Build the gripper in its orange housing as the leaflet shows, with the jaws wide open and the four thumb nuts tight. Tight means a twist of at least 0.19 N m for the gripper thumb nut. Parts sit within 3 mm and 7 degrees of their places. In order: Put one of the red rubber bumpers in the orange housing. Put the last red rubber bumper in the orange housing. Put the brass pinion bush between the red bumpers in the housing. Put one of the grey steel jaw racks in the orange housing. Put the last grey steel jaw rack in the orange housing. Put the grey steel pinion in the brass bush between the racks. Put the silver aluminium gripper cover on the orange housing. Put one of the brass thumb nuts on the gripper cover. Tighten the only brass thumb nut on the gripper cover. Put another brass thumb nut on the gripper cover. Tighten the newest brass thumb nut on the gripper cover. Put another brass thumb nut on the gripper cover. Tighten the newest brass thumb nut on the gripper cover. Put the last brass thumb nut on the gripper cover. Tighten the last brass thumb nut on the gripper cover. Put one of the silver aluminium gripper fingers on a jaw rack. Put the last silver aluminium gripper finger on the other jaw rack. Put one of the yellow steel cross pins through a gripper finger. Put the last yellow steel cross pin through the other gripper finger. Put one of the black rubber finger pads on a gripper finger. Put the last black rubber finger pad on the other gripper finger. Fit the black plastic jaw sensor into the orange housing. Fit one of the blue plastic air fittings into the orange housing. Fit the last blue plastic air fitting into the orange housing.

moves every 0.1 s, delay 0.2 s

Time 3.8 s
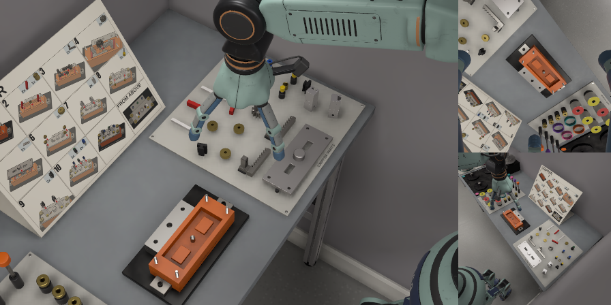C554 R508707414501600500472500404142t500418647i571541647m429541647e588631383

hold
B501498495
B504494481
B508489464
B511484450
B512481440
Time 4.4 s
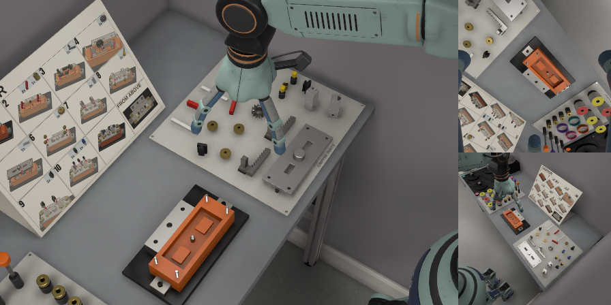C554 R509707422500600500467500406142t500418647i571541647m429541647e587631387

B513479436
B512480439
B511483448
B508488462
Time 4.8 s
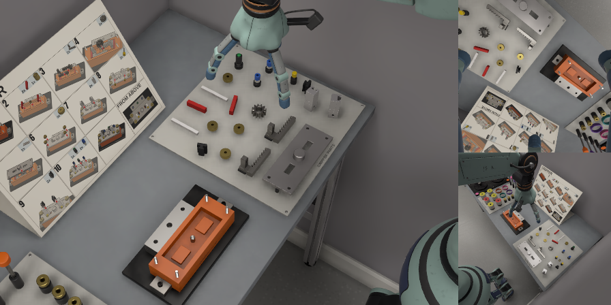C554 R517707450500600500450500413142t500418647i571541647m429541647e588631401

B504494479
hold
hold
hold
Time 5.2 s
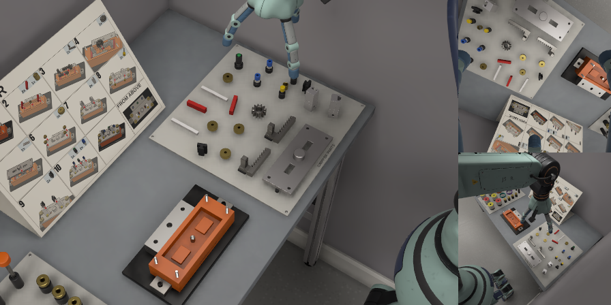C554 R522707461500600499444500417142t500418647i571541647m429541647e588631407

hold
hold
hold
hold
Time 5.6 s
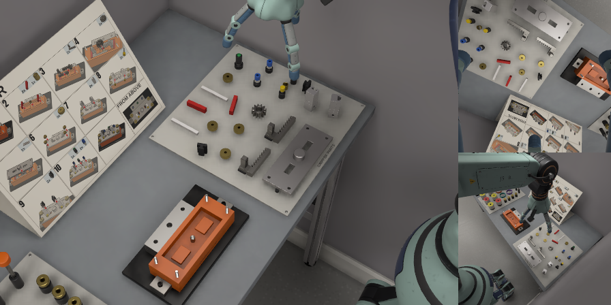C554 R522707461501600500444500417142t500418647i571541647m429541647e589631407

R495506503t500512500i490494500m510494500
R490513508
R483522513500499500500t500510499i491495499m509495499
R477528517t500507499i491495499m509495499
R474532519500499500500t500506500i490495500m510495500
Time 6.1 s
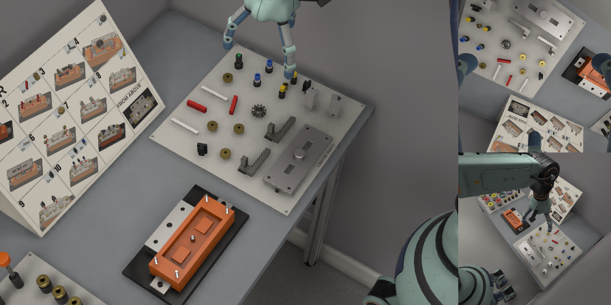C554 R519711463501600500444500417125t500429647i561535647m439535647e584633410

R473534520500498501500t500505500i490494500m510494500
R473534520t500506500i489494500m511494500
R473534521501499501500t500507500i490494500m510494500
R473533520501498501500t500508500i490494500m510494500
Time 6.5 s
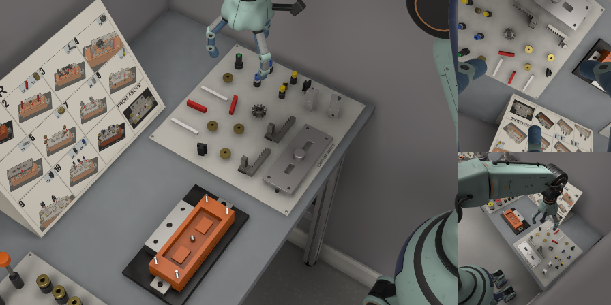C554 R508725471501600499446500416103t500437647i550529647m450529647e572642420

R473533520501498501500t500509500i490494500m510494500
R474534520501498501500t500509500i490494500m510494500
R473534520t500509500i490494500m510494500
R474532519500499501500t500511500i490494500m510494500
